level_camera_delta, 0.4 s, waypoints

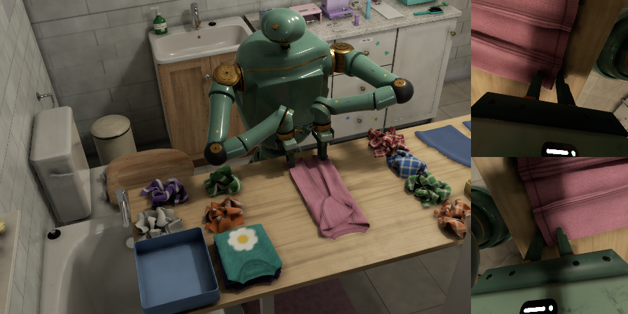R 134 1226 1513, 13 99 -9, 22 -11 -97, 28. L 262 1226 1547, 2 99 -12, -22 12 97, 27. Base. Camera 1243, -4 62 79, 100 7 0

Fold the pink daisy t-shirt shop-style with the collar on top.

R500500499500500499494 L500501500500500500494 B500500500
